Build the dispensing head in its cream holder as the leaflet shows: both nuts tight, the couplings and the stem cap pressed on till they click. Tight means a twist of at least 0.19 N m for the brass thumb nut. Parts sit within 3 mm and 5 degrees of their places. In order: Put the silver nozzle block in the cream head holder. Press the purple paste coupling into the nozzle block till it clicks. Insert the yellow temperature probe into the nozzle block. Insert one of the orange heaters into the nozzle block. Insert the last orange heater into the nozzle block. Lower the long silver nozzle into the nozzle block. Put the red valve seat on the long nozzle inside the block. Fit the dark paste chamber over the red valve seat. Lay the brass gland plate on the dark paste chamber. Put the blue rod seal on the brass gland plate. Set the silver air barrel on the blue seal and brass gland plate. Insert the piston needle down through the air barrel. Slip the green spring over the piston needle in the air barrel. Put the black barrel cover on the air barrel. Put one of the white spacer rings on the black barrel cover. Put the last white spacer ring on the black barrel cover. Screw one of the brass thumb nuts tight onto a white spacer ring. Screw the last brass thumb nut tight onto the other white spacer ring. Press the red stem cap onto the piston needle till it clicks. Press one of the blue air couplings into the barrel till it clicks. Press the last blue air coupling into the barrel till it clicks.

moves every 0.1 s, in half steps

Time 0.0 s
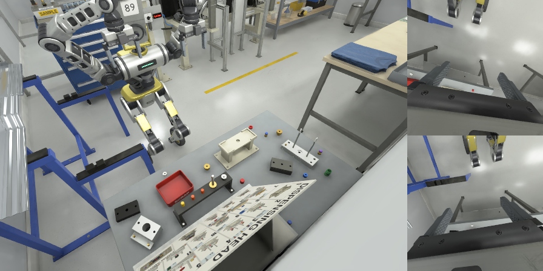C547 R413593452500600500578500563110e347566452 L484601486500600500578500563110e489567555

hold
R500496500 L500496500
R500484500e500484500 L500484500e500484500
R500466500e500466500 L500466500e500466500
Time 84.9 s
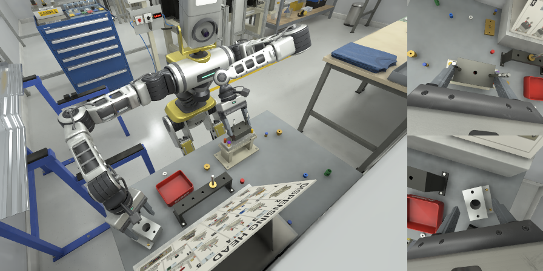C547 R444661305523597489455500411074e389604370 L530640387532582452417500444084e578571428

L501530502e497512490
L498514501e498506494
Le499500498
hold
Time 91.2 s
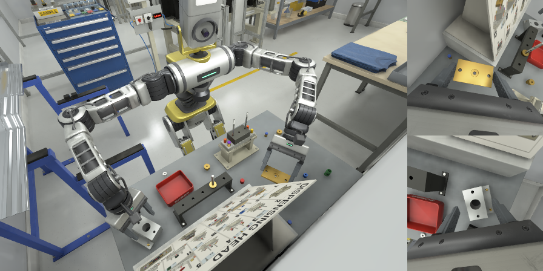C547 R444661305523597489455500411074e389604370 L552642337465574443415500553084e596603435

L486448540501464502500e519432534
L484456543501462502500
L482462543500462500500
L482466543500462500500
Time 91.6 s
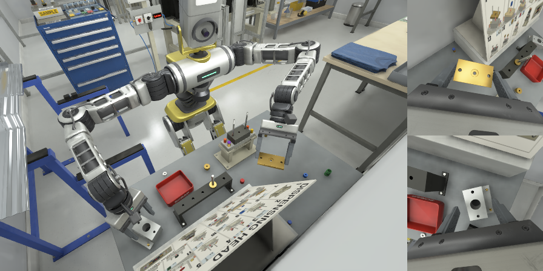C547 R444661305523597489455500411074e389604370 L549633346482574435404501528084e599589441

L481470546501462502500
L481472546501462502500
L481472546501464502500
L481472546500464500500
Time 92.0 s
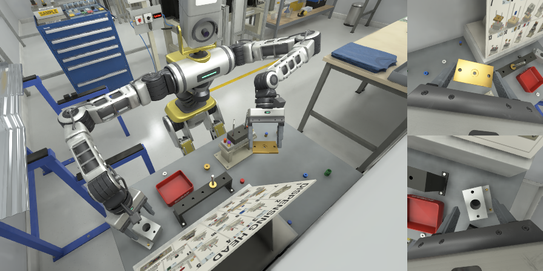C547 R444661305523597489455500411074e389604370 L545627356499574433400500501084e597580443

L482472548500462500500e475456493
L480472548500462500500e470454491
L480472548503462501500e467456489
L480472548503462501500e465458488
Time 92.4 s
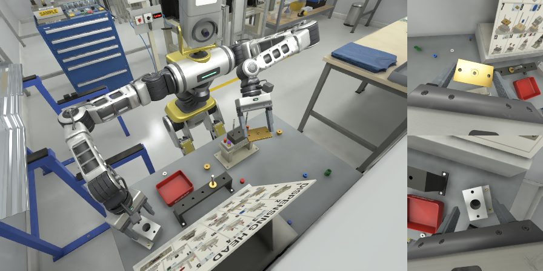C547 R444661305523597489455500411074e389604370 L541622365516574435403500477084e591571442

L480472548500462500500e460458487
L480474548500464500500e458460488
L481474546500466500500
L485478538500472500500
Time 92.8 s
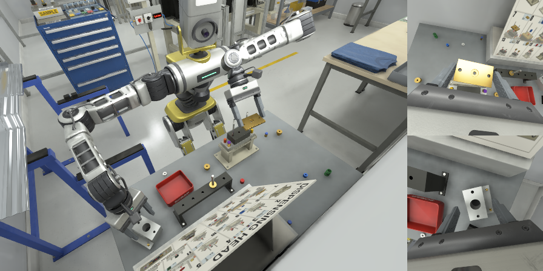C547 R444661305523597488455500411074e389604370 L537616375532574441412500452084e583563439

L490484526502480499500
L494492514502488499500
hold
hold
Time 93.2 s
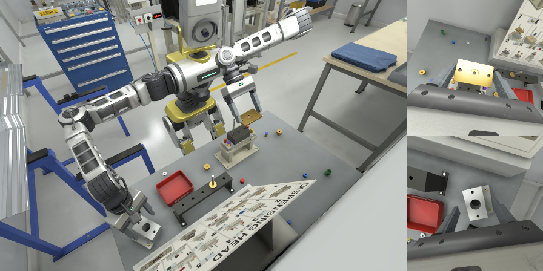C547 R444661305523597488455500411074e389604370 L535614379538574445418500443084e579560438

hold
L493500511
L486502521
L481502527
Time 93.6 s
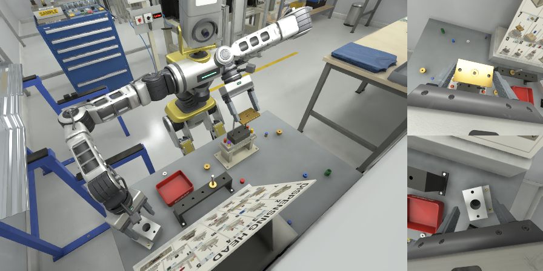C547 R444661305523597489455500411074e389604370 L534615381538574445417500444084e578560438

L480504529
L483506526
L488506521501498502500
L492506513
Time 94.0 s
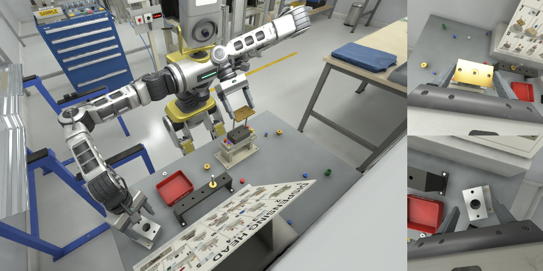C547 R444661305523597488455500411074e389604370 L530616387538575445418500443084e577558437

L494508506500500500500
L497508503
L500508500
L500510500
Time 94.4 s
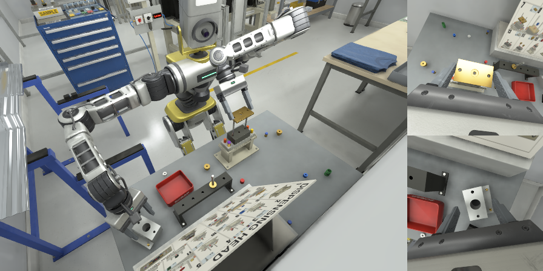C547 R444661305523597488455500411074e389604370 L530618387538575445418500443084e576559436

L500512500
L500508500
hold
hold
hold
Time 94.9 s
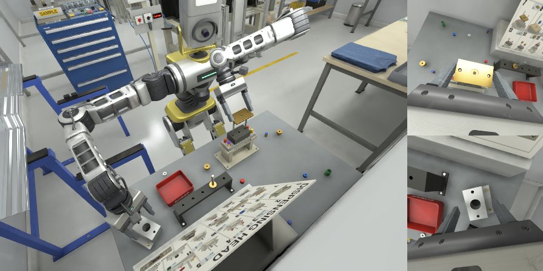C547 R444661305523597488455500411074e389604370 L530620387538575445418500443084e576559436

L500512500
L501526502
L499526503
L498514501
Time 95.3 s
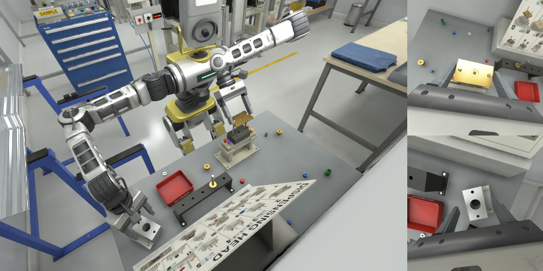C547 R444661305523597489455500411074e389604370 L530624387538575445418500443084e576561434

L498506501
hold
hold
hold
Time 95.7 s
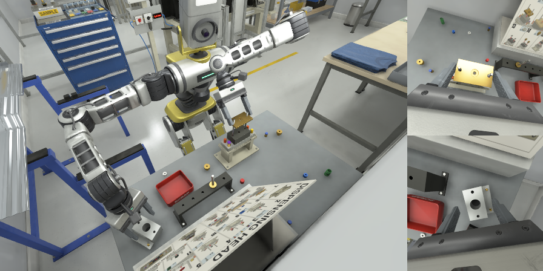C547 R444661305523597488455500411074e389604370 L529625387538575445418500443084e575561433

L500520500
L500542500
L500558500e488518476
L501560502
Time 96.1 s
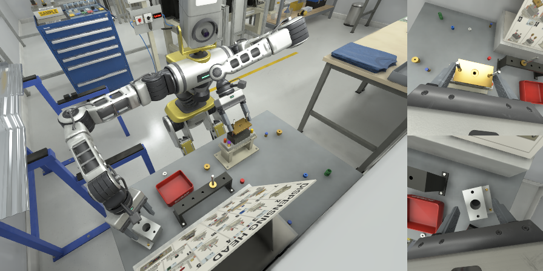C547 R444661305523597488455500411074e389604370 L530634387538574445418500443084e574564430

L499550503
L501532502
L500514500
hold
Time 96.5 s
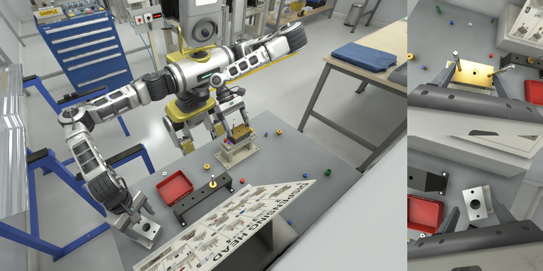C547 R444661305523597488455500411074e389604370 L530640387538574445418500443084e573568427

hold
L500500500500500500510
hold
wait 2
L500496500
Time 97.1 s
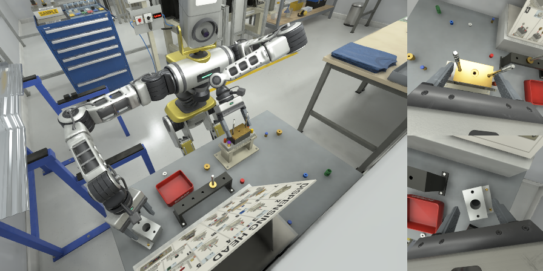C547 R444661305523597488455500411074e389604370 L530640387538574445418500443094e573568427

L500478500
L500454500
L502426499
L508410493
